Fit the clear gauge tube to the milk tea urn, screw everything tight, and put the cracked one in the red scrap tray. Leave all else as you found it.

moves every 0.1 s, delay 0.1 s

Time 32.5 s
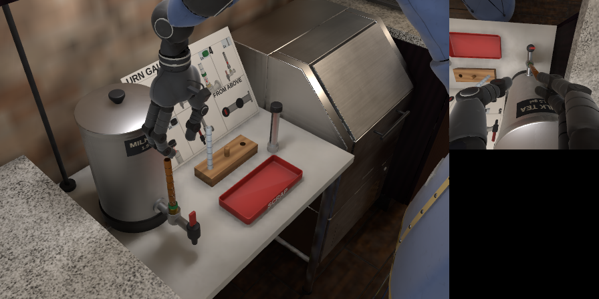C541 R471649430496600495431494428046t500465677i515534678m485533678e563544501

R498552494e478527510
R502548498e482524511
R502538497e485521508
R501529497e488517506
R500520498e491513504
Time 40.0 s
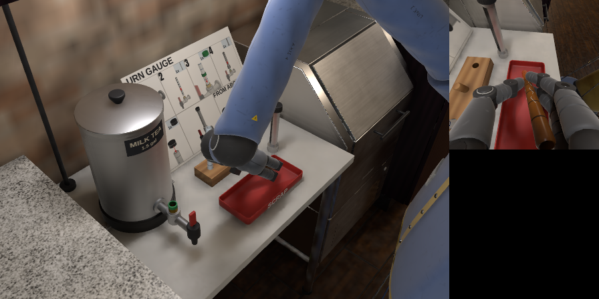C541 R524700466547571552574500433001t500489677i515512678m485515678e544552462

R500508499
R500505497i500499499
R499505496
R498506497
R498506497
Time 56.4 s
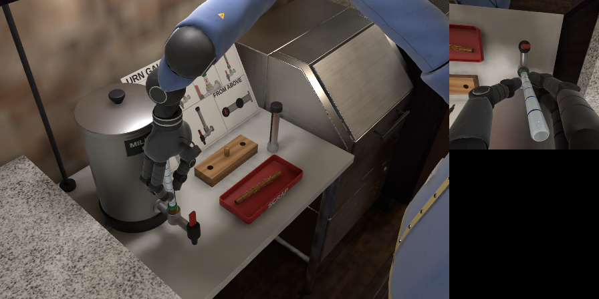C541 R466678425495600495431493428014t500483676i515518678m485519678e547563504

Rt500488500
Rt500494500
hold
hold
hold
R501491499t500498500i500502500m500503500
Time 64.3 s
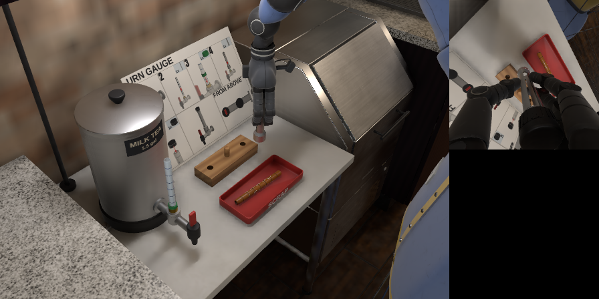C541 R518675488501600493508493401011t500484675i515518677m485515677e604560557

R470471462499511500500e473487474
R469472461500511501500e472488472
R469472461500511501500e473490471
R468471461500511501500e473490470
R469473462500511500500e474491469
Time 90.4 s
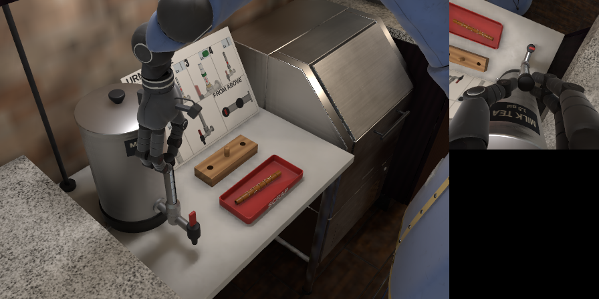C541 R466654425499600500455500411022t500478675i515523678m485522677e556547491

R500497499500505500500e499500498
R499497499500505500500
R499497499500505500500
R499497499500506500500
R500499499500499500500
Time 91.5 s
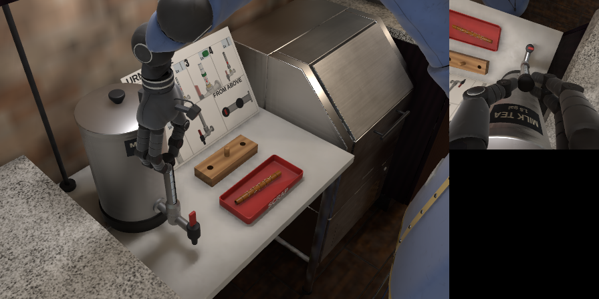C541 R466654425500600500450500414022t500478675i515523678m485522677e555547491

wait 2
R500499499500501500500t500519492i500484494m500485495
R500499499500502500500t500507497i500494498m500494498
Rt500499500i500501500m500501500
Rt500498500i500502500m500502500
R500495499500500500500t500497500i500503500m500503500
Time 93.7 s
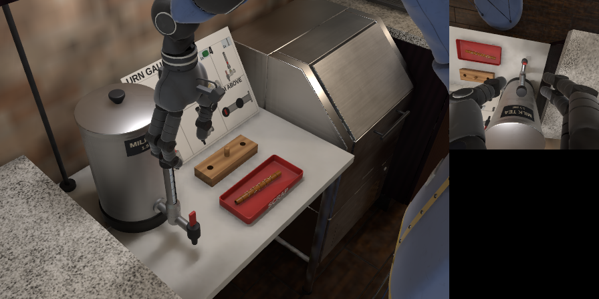C541 R478635413500600500440500420070t500453677i515545678m485545678e564538486

R500500498
R500501498
hold
R501499498
hold
hold
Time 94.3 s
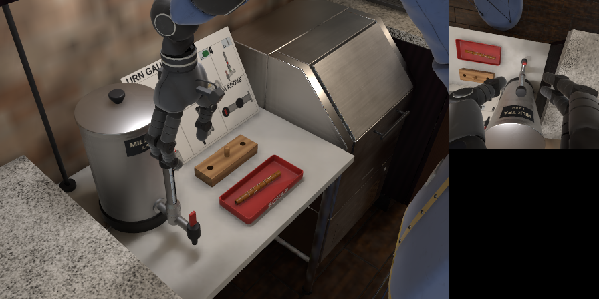C541 R478636413500600500440500420070t500453677i515545678m485545678e564538486

hold
hold
hold
hold
hold
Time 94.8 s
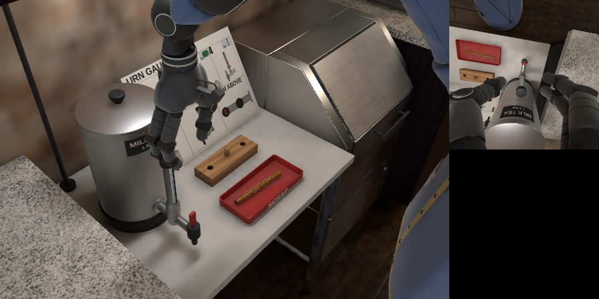C541 R478636413500600500440500420070t500453677i515545678m485545678e564538486

hold
hold
hold
hold
hold
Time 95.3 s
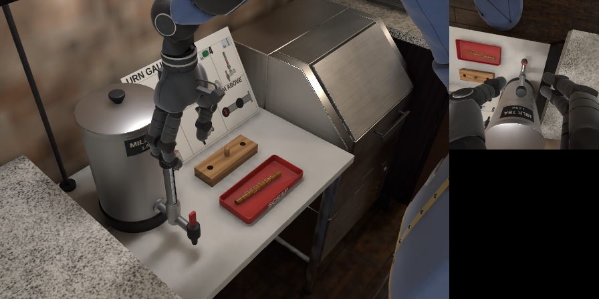C541 R478636413500600500440500420070t500453677i515545678m485545678e564538486

done
